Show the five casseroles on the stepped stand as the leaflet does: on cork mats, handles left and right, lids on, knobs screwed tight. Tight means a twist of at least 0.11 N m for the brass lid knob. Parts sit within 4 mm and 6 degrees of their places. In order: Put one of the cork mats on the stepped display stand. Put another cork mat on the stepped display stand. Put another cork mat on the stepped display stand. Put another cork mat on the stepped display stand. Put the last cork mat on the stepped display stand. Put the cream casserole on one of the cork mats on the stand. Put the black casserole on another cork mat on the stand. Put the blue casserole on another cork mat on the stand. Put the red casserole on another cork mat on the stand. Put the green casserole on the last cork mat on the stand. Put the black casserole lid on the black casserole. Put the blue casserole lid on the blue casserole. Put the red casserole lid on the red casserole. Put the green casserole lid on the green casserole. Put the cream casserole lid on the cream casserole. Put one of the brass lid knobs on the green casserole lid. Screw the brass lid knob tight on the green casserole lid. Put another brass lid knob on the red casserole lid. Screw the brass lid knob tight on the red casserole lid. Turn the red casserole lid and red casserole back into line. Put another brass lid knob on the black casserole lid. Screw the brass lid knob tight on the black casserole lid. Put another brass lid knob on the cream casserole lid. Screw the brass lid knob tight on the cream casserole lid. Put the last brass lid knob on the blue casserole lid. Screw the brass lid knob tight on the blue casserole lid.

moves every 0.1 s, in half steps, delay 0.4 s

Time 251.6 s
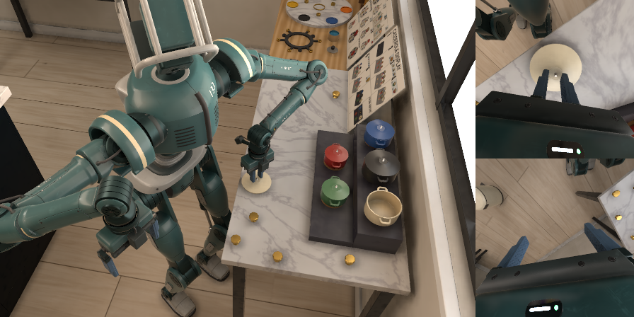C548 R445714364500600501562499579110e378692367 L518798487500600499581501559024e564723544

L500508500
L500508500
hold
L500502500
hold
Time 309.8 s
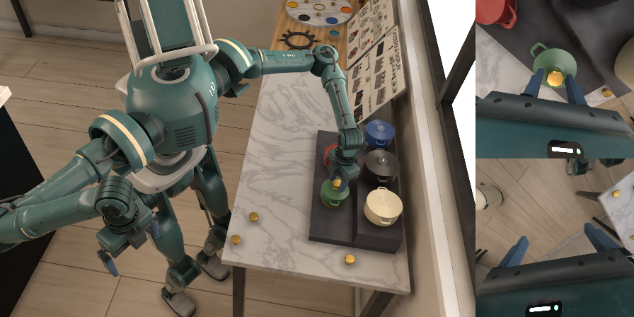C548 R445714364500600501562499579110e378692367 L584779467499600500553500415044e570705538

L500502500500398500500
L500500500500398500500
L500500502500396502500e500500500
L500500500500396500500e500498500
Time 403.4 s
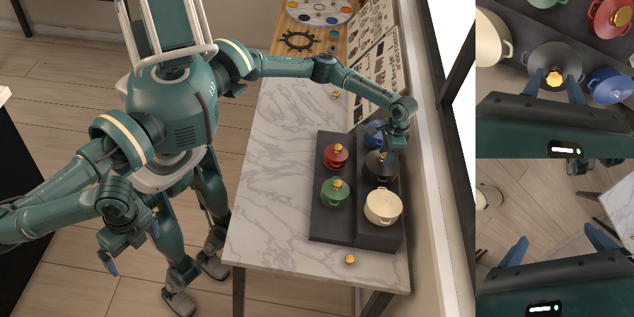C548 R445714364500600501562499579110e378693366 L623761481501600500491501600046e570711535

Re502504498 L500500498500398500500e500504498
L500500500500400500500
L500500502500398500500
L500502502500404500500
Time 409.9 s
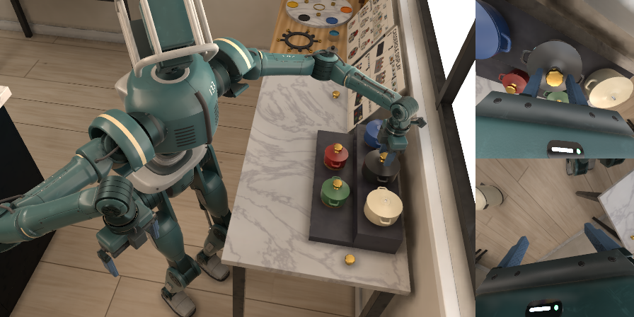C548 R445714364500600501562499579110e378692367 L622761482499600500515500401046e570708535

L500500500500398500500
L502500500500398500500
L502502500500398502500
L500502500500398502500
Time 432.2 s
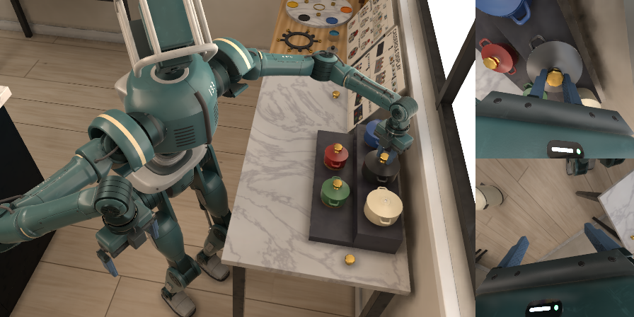C548 R445714364500600501562499579110e378692367 L622762482499600499557500418031e570709535

L500512500
hold
hold
L500512500500510500500
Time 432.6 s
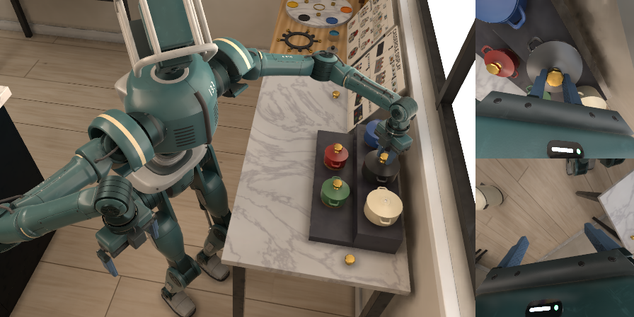C548 R445714365500600501562499579110e378692367 L622762482500600500551500414031e570709535

L500512500500518500500
L500512502500520500500
L500512502500516500500
L500514502502510500500
L500514500502506500500
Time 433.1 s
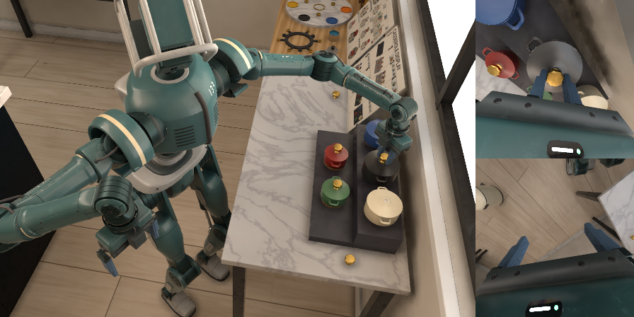C548 R445714364500600501562499579110e378692367 L622762482500600500547500412031e570709535

hold
hold
L500514502
hold
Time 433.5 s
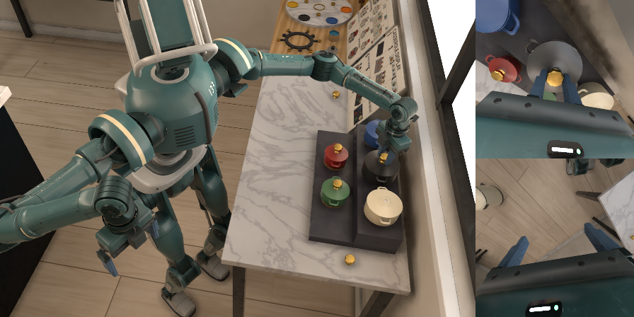C548 R445714364500600501562499579110e378692367 L622762482500600500539500408031e570709535

L500514502500502502500
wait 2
L500510502502502500525
L500508502
L500504502
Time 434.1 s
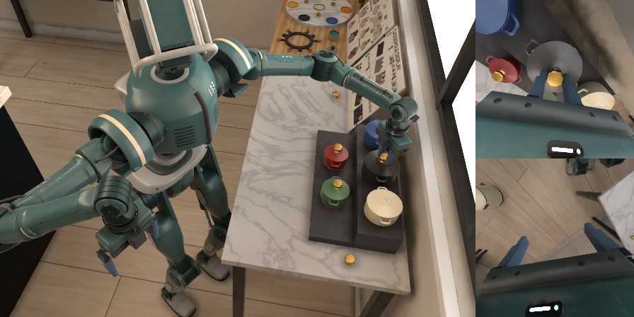C548 R445714364500600501562499579110e378692367 L622762482500600500538500407031e570709535

L500496500
L500494500
hold
hold
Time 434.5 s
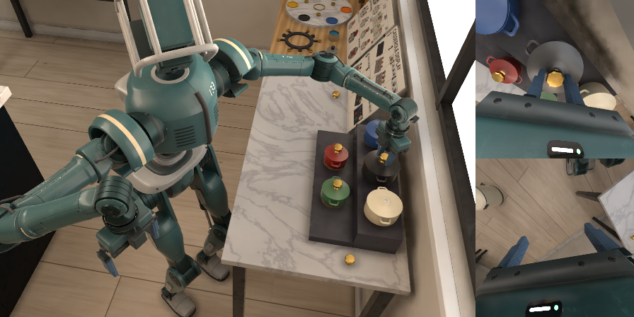C548 R445714364500600501562499579110e378692367 L622763482499600501537501407041e570709535

hold
hold
L500486502500496500500
L500472502500494500500
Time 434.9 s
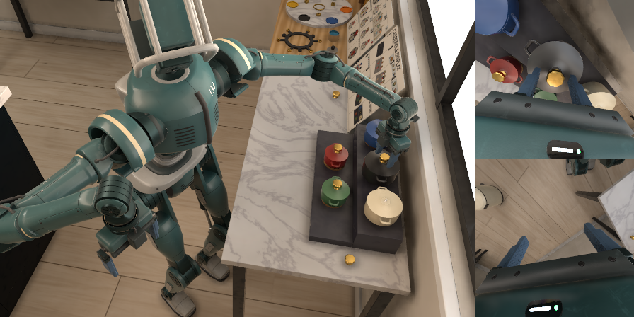C548 R445714364500600501562499579110e378692367 L622762482499600501537501407056e570709535

L498458498500490500500
L493450491500486500500e502476498
L486458465500480500500
L478474439500472500500
L468492424500470500500
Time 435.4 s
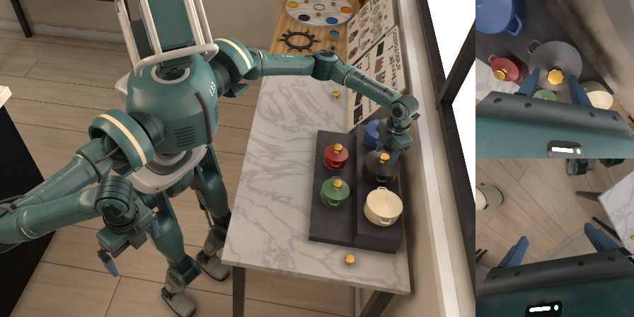C548 R445714364500600501562499579110e378692367 L622759482500600500539501408056e570707535

L465500419500470500500
L463502421500470502500
L465500421500470502500
L464498423500472500500
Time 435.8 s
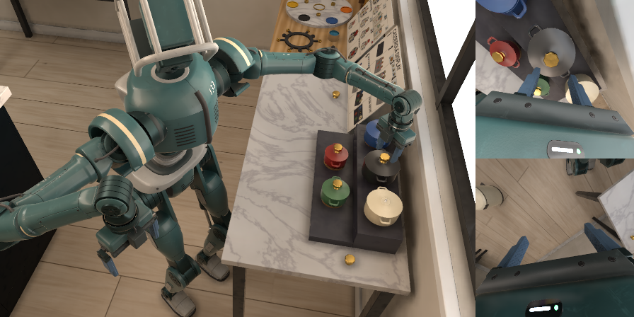C548 R445714365500600501562499579110e378692367 L619750475499600500553500415056e571704531

L465498421500472498500
L465498421500470500500e496494440
Re502506498 L464500423500470500500
L468504426500470500500
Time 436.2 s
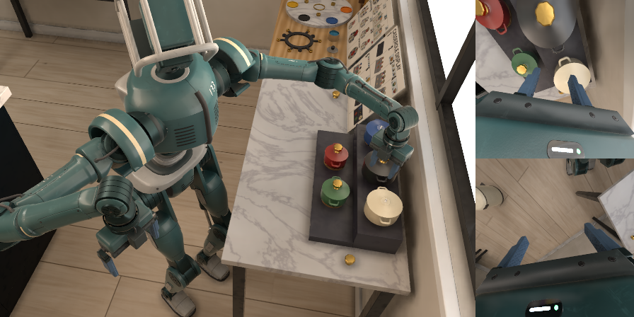C548 R445714364500600501562499579110e378692367 L611750457499600500571501430056e572705519

L468508426498470500500
L466514425498468500500
L464516425500468500500
L466516427500468500500
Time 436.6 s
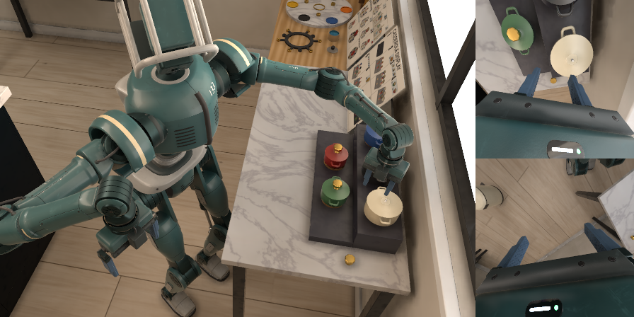C548 R445714364500600501562499579110e378693366 L603750440499600500585501447056e571705506

L469518430500468500500
L479530446500474500500
L486542461498480500500
L493544481498488500500
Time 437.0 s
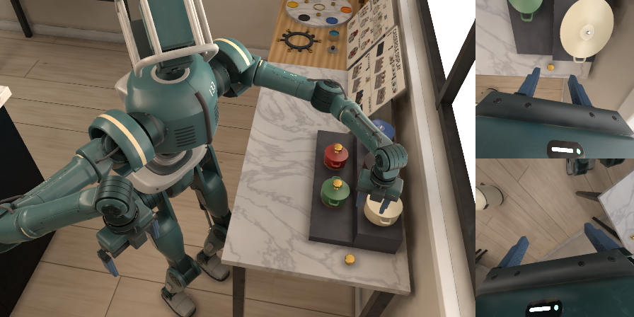C548 R445714364500600501562499579110e378692367 L596753423499600500595501469056e567706492

L499536496500494498500
L502522500
L498514498
hold
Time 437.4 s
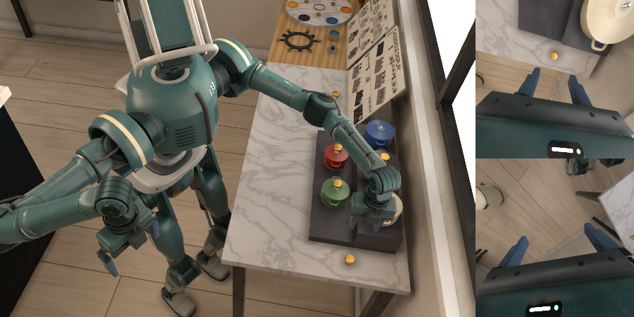C548 R445714364500600501562499579110e378692367 L591759411499600500599501489056e561708479

L500502500
hold
hold
R500502500
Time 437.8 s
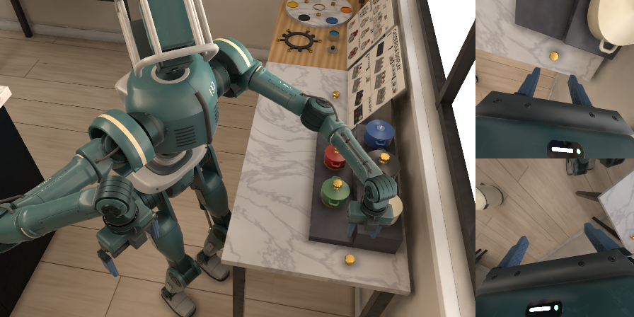C548 R445714364500600501562499579110e378692367 L590765410500600500600500492056e560710478

R500510500e500510500 L500510500e500506500
R500526500e500528498 L500526500e500522500
R500540500e497534504 L500542500e500538500
R500548500e493532507 L500548500e500544500
R500548500e495536505 L500548500e500544500
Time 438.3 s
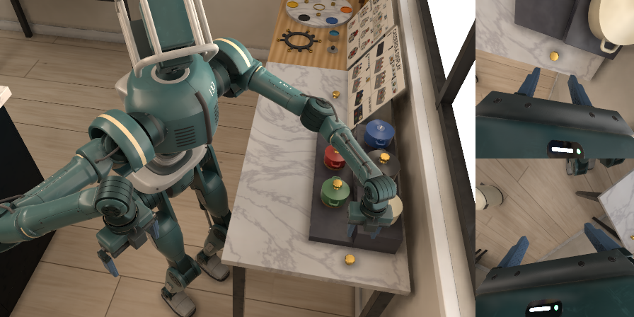C548 R445714364500600501562499579110e378692367 L590765410500600500600500492056e560710478

R500538500e505548497 L500538500e500542500
R500522500e510546491 L500522498e500528500
hold
hold
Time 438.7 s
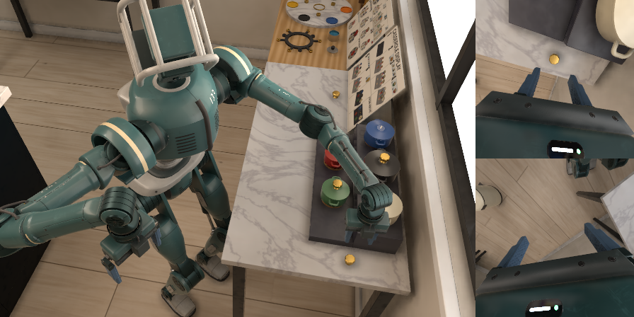C548 R445723364500600501562500579110e377698368 L590775410500600500600500492056e560717478

hold
hold
hold
L498510500
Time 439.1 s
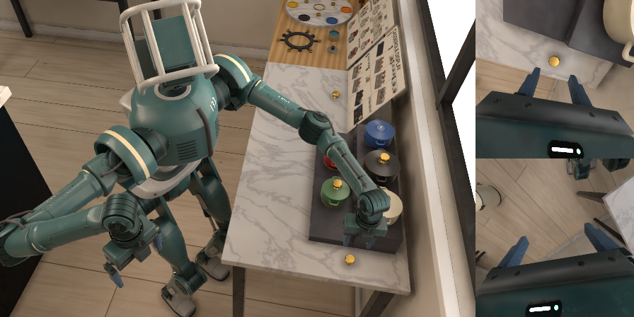C548 R445727364500600501562499579110e378706366 L591779409500600500600500492056e560723478

L498524500500502502500
L498540500500504500500
L498548498500504500500
L498548500500504500500
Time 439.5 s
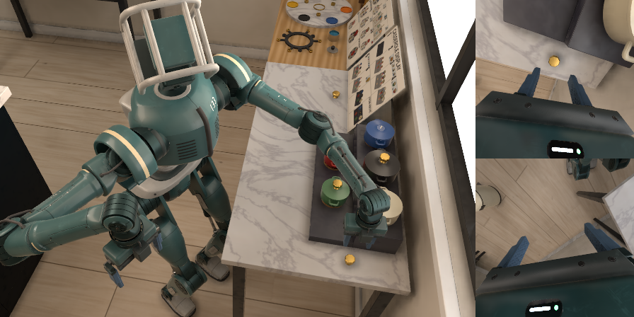C548 R445727364500600501562499579110e378706367 L590779410500600500600500492056e560723478

L500540498
L502528498500502500500
L502516498
L502508500
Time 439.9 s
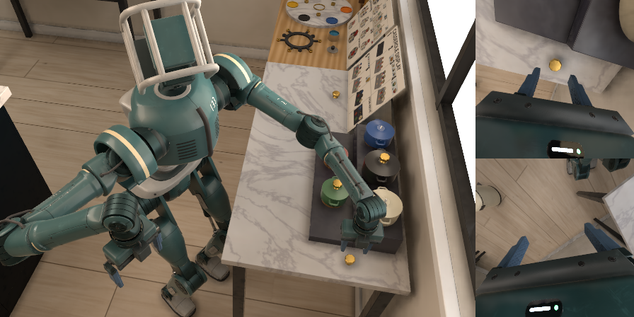C548 R445727364500600501562499579110e378706367 L590788409499600500599501489056e558727477

L500504500
L500502500
L500502500
hold
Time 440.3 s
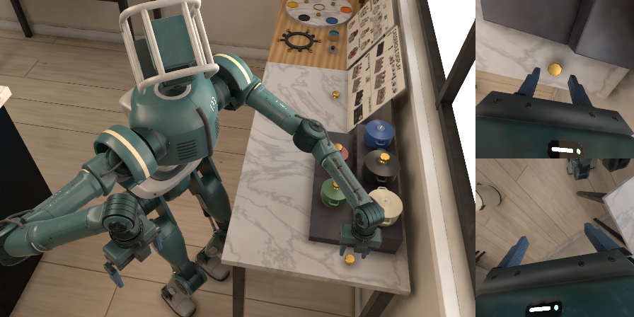C548 R445727364500600501562499579110e378706367 L590793409499600500599501488056e556729475

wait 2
L500508498
L500516498
L498526500500502500500
L498532500
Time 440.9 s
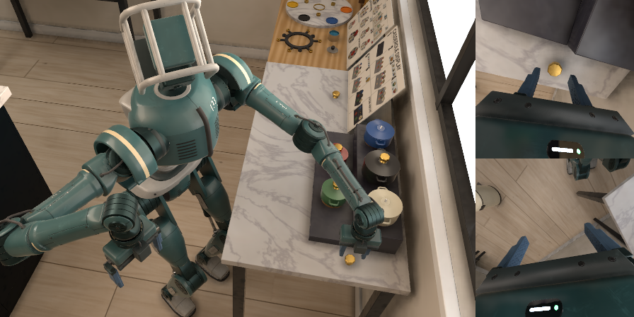C548 R445727364500600501562499579110e378706367 L590794409499600500599501488056e556730475

L498532500
L498526500
L498518500
L502510500
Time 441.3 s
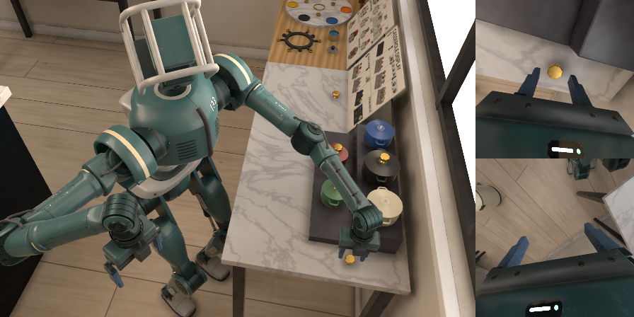C548 R445727364500600501562499579110e378706367 L590798409499600500599501487056e555731474

hold
hold
hold
L500500500500500500460
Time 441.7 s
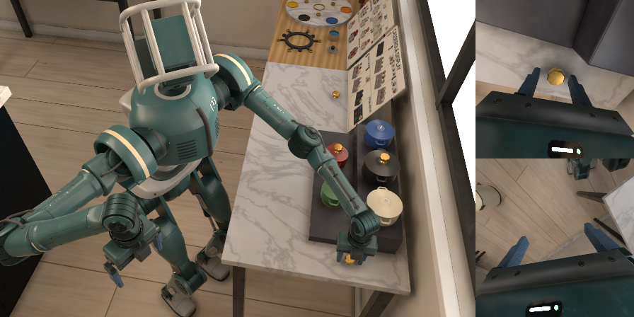C548 R445727364500600501562499579110e378706367 L590803409499600500599501487056e553733472

L500500500500500500460
L500500500500500500460
L500500500500500500460
hold
hold
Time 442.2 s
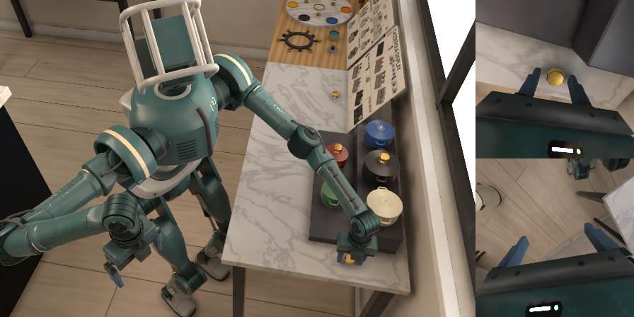C548 R445727364500600501562499579110e378706367 L590803409499600500599501487050e552733472

hold
hold
L502488502
L502476502500498500500
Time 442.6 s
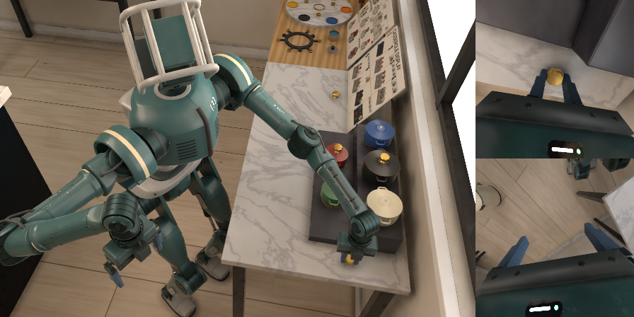C548 R445727364500600501562499579110e378706367 L590803409499600500599501487031e552733472

L504460501
L502450498500498500500
L502434500500496500500
L502424502500492500500
L501418504500484500500e522462516
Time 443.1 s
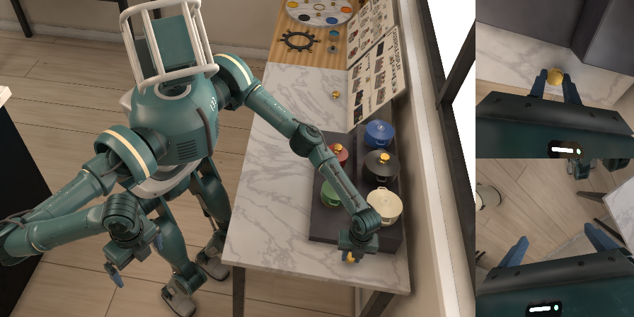C548 R445727364500600501562499579110e378706367 L590800409499600500599501488031e554733473

L499418504500476500500e518460511
L501426504500472500500e511466508
Re498496502 L503434505500468502500e508470503
L505438507500466502500
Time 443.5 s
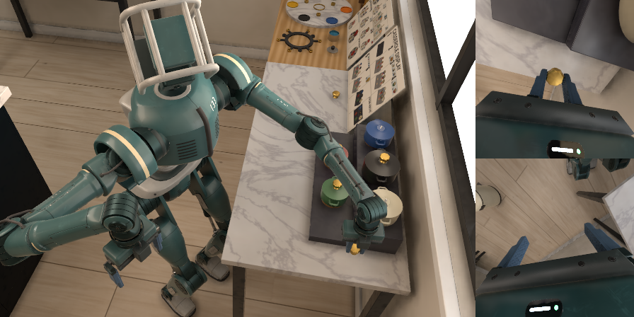C548 R445727365500600501562499579110e378706367 L591785409500600499600500493031e558728477

L505434505500466500500
L506436503500466500500
L505444505500464500500
L510458512502466500500
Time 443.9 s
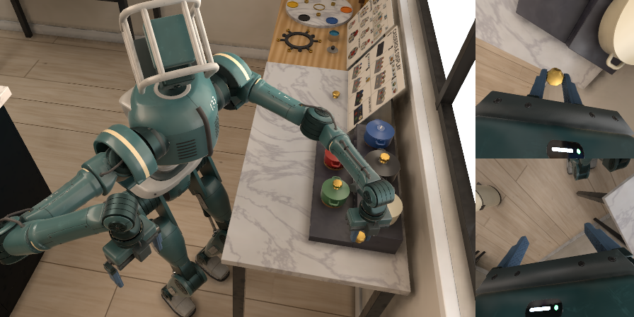C548 R445727365500600501562499579110e378705367 L591769410500600499599501515031e561720479

L515472519502466500500
L518486523500466500500
L520492528500466500500
L521496530500466500500
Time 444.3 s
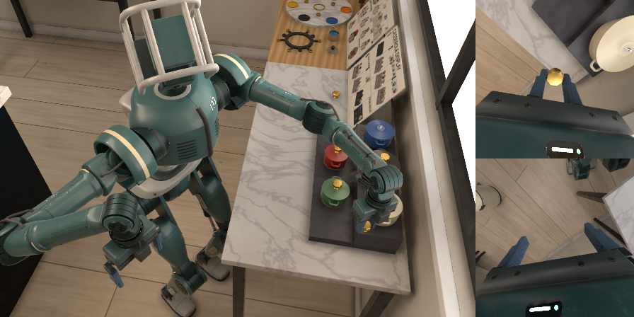C548 R445727364500600501562499579110e378706367 L593756411500600499591501541031e561714479

L522498528500466500500
L522498528500466500500
L521498530500466500500
L523498532500466500500e512496526
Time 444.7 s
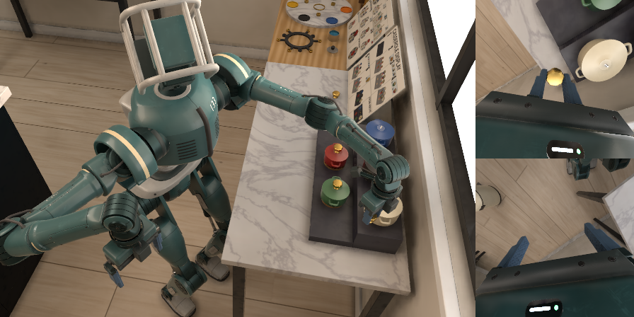C548 R445727365500600501562499579110e378706367 L597753417500600499578500563031e563712482

Re500500500 L523498530500466500500
L524496528500466500500
L521500530500466500500
L523498530500466500500
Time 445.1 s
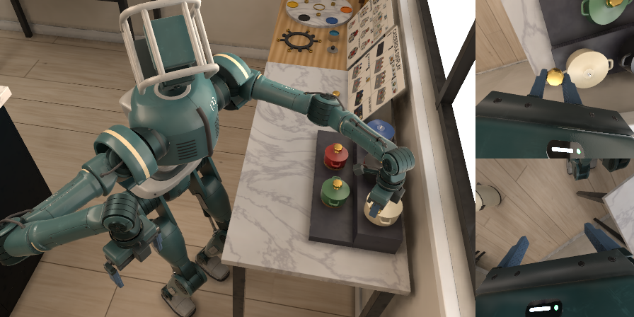C548 R445727364500600501562499579110e378706367 L602753423500600499559500581031e566713487

L523500530500466500500
L523498530500466500500
L522500528500466500500
L522500528500466500500
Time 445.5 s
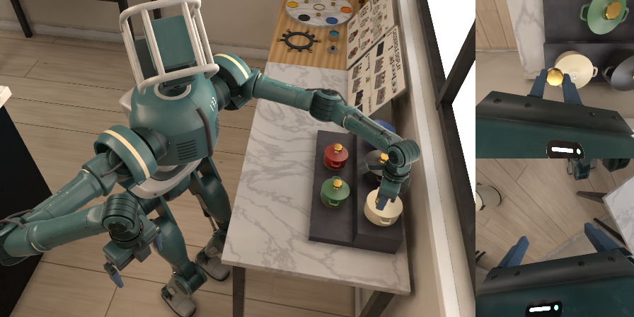C548 R445727364500600501562499579110e378706367 L607752430500600499536501593031e568713492

L522500528500466500500
L516506523500470500500
L511512516500474500500
L505518507500480500500
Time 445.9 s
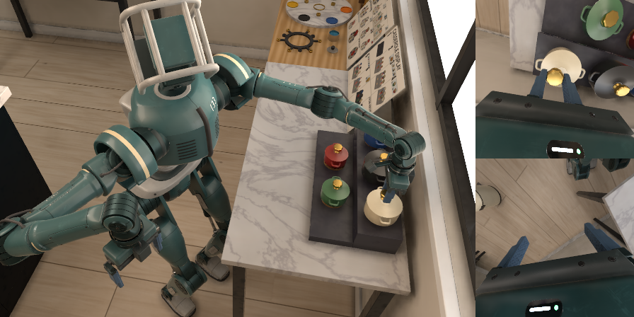C548 R445727364500600501562499579110e378706367 L613752436500600499510501600031e569714496

L502518502500484500500
L502514500500490498500
L502508500500494500500
L502508498
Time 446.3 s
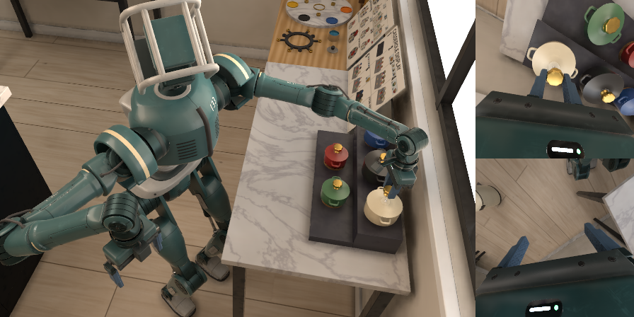C548 R445727365500600501562499579110e378706367 L616754441500600499488501599031e570715498

L500506498500500500500e500496500
Re500500500 L500504500e501494504
hold
hold
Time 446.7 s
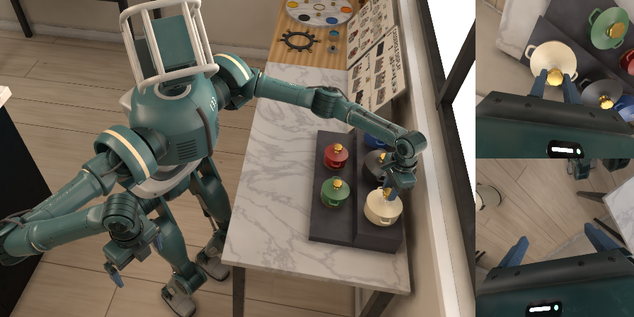C548 R445727365500600501562499579110e378706367 L617757441500600500481501598031e570717499

hold
hold
L500502498
L501506496
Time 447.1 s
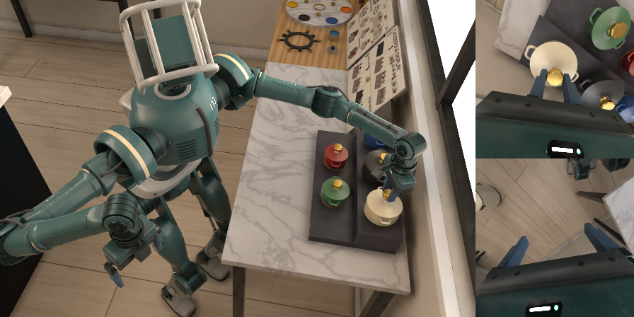C548 R445727364500600501562499579110e378706367 L617758441501600500481500598031e570716499

L500506498
L502504500
L502502500
hold
hold
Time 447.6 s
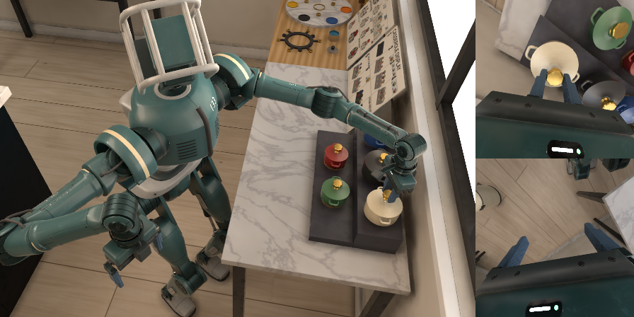C548 R445727364500600501562499579110e378706367 L617759440501600500481501598031e570716499

L500500500
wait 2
L500502500
L500504500
L502504498
L502504498
L500506500
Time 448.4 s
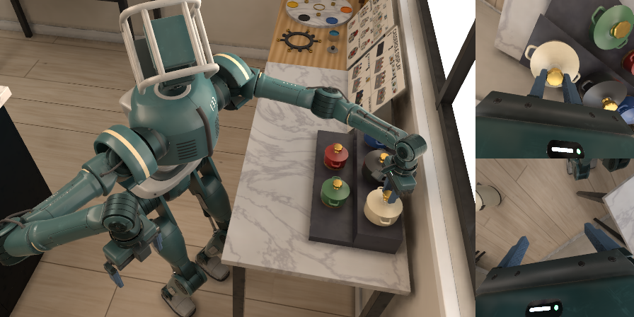C548 R445727364500600501562499579110e378706367 L617760440501600500481501598031e569716498

L500508500
L502508500
L502506498
hold
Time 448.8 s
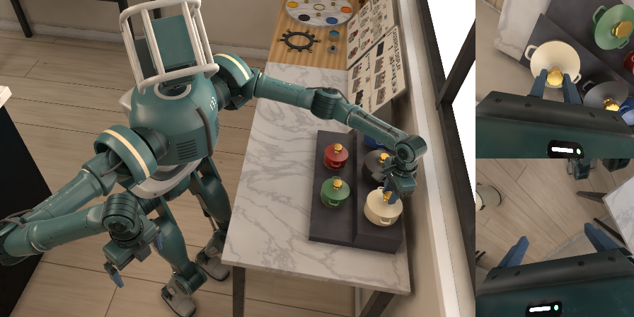C548 R445727364500600501562499579110e378706367 L617760440500600500481500598031e569717498

L500504498
hold
hold
hold
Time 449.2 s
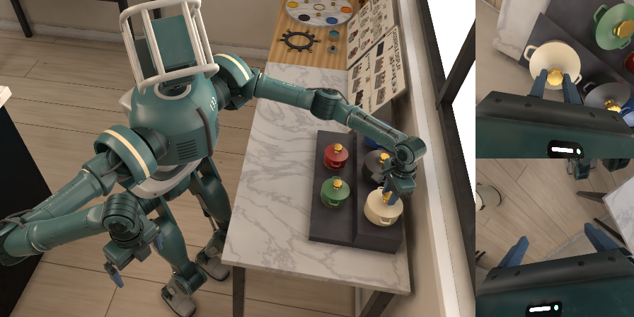C548 R445727365500600501562499579110e378706367 L618762440501600500481500598031e569717498

L498504500500512500500
L496506501500528500500
L496506499500556500500
L498506500500582502500
L498506498502594502500
L498506498502596500500
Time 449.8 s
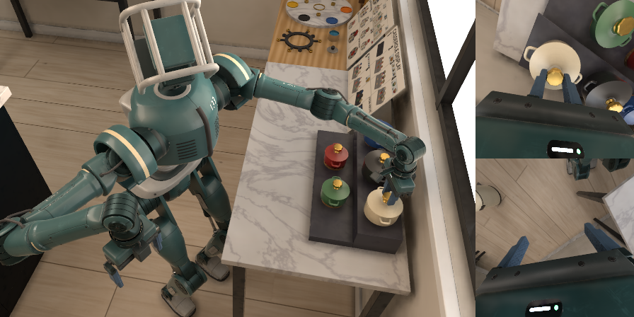C548 R445727365500600501562499579110e378706367 L617762440501600500487500599031e569717498

L498508500500596500500
L498508500500594502500
L496508501502596500500e503496505
Re500500500 L496510501502596500500e503496507
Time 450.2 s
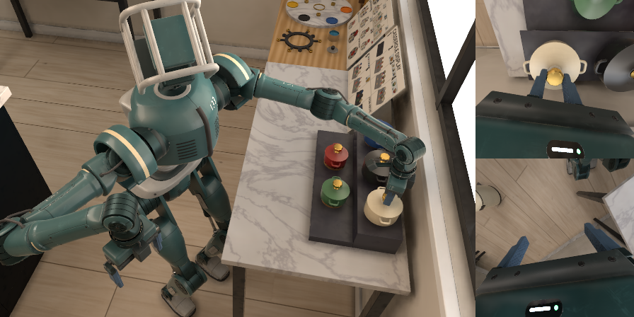C548 R445727365500600501562499579110e378706367 L617762440501600499545500589031e569717498

L496508501502596502500e501498504
Re498496502 L496508501502596502500
L496508501500594500500
L496506501500596500500
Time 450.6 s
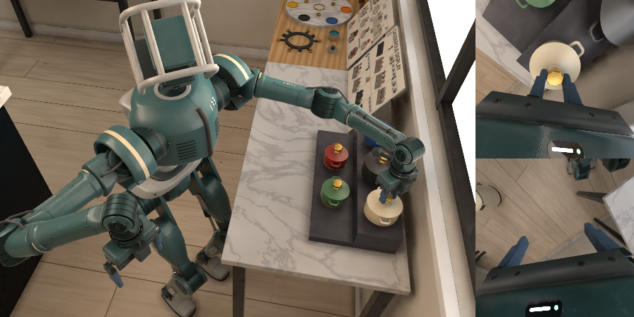C548 R445727365500600501562499579110e378707366 L616762440501600499593500538031e570717499

L496506501502596500500
L498506502502596500500
L498506502500596500500
L498506502500596500500
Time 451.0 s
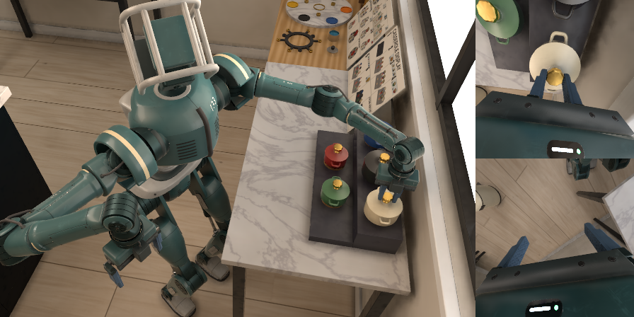C548 R445727365500600501562499579110e378706367 L615762440500600499595500468031e570715500

L500504502502594500500
L500504502502596500500
L499504504500596500500e503494507
L499504504500590500500e503494509
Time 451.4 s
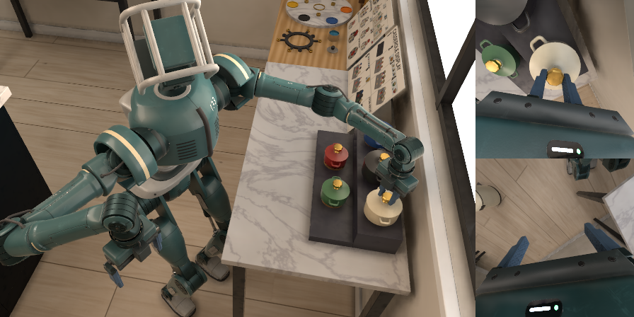C548 R445727365500600501562499579110e378706367 L615762441500600500550500414031e570716500

Re500502500 L500504502500564500500
L500504502500532500500
L498506502500514500500
L498506500
